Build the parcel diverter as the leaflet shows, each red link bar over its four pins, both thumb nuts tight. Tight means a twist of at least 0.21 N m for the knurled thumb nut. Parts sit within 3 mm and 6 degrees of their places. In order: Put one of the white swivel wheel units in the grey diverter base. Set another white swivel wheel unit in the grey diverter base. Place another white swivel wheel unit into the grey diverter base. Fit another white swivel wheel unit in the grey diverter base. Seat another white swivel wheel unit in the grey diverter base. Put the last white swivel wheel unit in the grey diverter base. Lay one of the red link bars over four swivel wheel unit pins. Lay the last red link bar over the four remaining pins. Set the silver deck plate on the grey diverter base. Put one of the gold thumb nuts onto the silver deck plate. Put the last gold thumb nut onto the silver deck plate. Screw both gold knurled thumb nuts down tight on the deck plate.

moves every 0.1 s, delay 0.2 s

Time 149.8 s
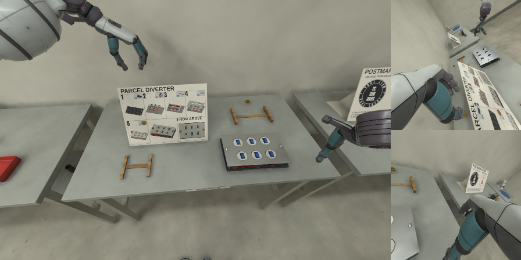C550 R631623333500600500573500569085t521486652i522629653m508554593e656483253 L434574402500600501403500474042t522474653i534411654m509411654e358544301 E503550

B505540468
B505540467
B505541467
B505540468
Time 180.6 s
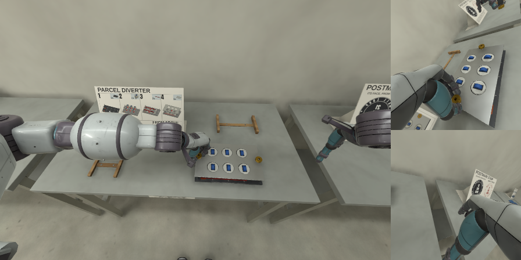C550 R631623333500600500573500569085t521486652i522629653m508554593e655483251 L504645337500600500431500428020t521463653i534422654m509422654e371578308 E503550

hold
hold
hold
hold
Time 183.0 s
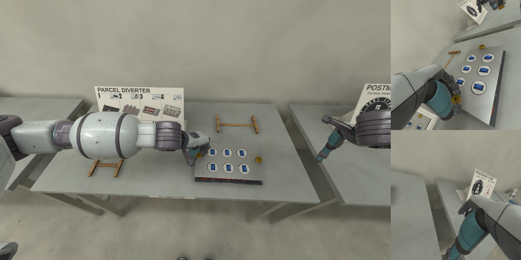C550 R631623333500600500573500569085t521486652i522629653m508554593e655483251 L504644337500600500431500428020t520463652i534423654m509422655e370578308 E503550

L500506500
L499506500
L499507500
L500506500
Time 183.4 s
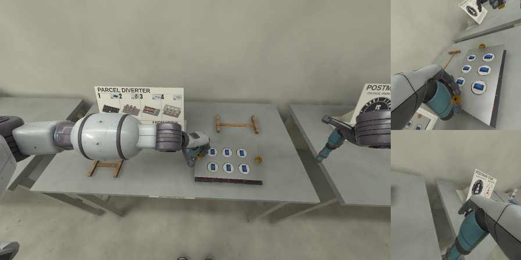C550 R631623333500600500573500569085t521486652i522629653m508554593e655483251 L504646337500600500431500428020t520463652i534423654m509422655e371579308 E503550

L500504501
L499499500
hold
L499500501
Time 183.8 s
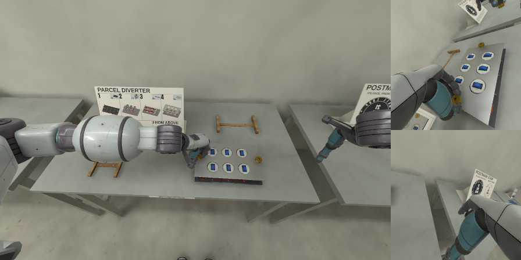C550 R631623333500600500573500569085t521486652i522629653m508554593e655483251 L504648337500600501431501428020t520463652i534423654m509422655e371580307 E503550

Lt502486497m499508497
hold
hold
hold
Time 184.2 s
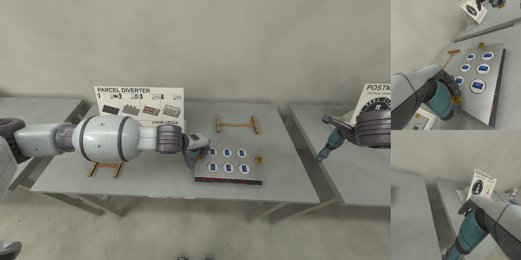C550 R631623333500600500573500569085t521486652i522629653m508554593e655483251 L504648337500600501431501428020t521463653i534423654m509422655e371580307 E503550

Ri501501500m500500504
Ri505501500m499505524
Ri508501501m499531551
Ri508501500m500559552
Ri507501500m502567532
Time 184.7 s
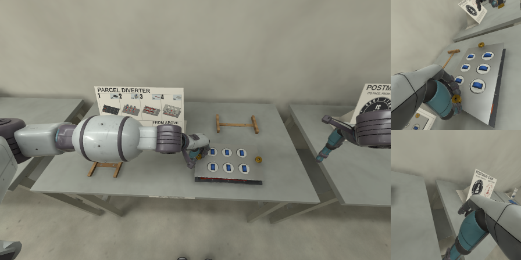C550 R631623333500600500573500569085t521486652i524629653m508554602e655483251 L504648337500600500431500428020t521463653i534423654m509422655e371580307 E503550

Ri504501500m502537509
Rm501520500
hold
R499500500t500501501i500498501m500499500
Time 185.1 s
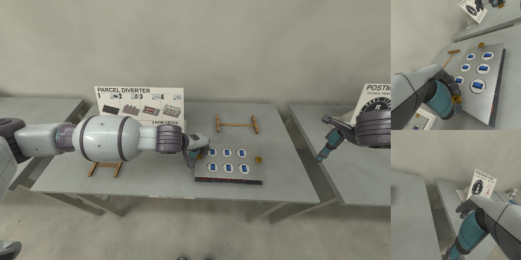C550 R631623333500600500573500569119t521486652i533630654m509622655e655483251 L504648337500600500431500428020t521463653i534423654m509422655e371580307 E503550

R491502500500501500500t500504501i500495501m500491500
R480504500500502500500t500508501i500492501m500488500
R466508501500503500500t500510501i500491500m500489500
R455509502500504500500t500510500i500491500m500490500e494512536
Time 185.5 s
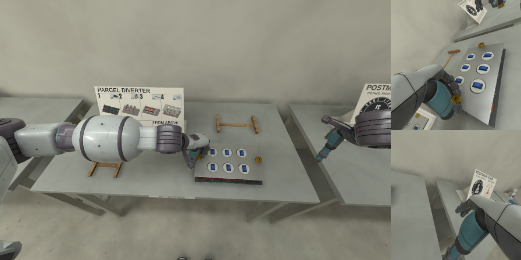C550 R630623333500600500573500568117t522488652i534627654m509624655e655484252 L504648337500600501431500428020t521463653i534423654m509422655e371580307 E503550

R446511501500505500500t500510500i500491500m500490500e487514549
R443511501500506500500t500510500i500490500m500490500e479512557
R441512501500506501500t500510500i500490500m500489500e472511561
R441513501500506501500t500511500i500490500m500489500e467512563
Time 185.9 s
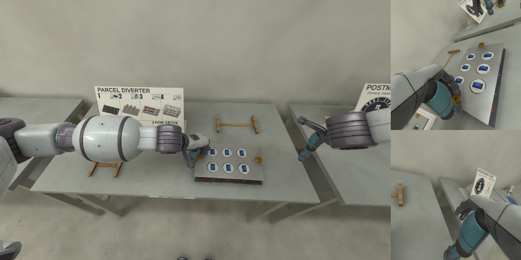C550 R613627333500600500577500564090t522501653i533615655m509610655e652489266 L504648337500600501431500428020t521463653i534423654m509422655e370580307 E503550

R441513501500505501500t500511500i500490500m500489500e473525555 Le499501500
R442513500500505501500t500510500i500489500m500490500e479536548
R451514501500505501500t500510500i500489500m500495500e482538540
R461518500500504501500t500509500i500489500m500495500e479532536
